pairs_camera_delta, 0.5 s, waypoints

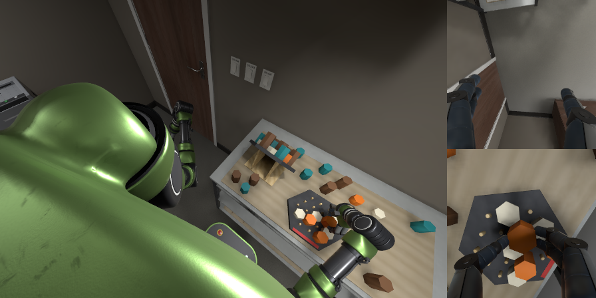R 489 327 690, 9 58 81, -16 81 -56, 38, tips 0 -27 144, 12 28 146, -12 28 146. L -265 -85 963, -5 33 94, -75 61 -26, 126, tips 0 75 145, 12 -74 147, -12 -74 147. Base. Camera 849, 0 -54 -84

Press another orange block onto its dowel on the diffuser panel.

R: position x=+0 y=+13 z=+22 rotation rx=+0.3 ry=+0.8 rz=+0.1 grip=-15 thumb thumb_x=+0 thumb_y=+27 thumb_z=-11 index index_x=+0 index_y=-24 index_z=-8 middle middle_x=+0 middle_y=-24 middle_z=-7 | L: position x=+1 y=+0 z=-1 rotation rx=-0.3 ry=+0.0 rz=-0.5 | base forward=+0 left=+0 turn_left=+0.0
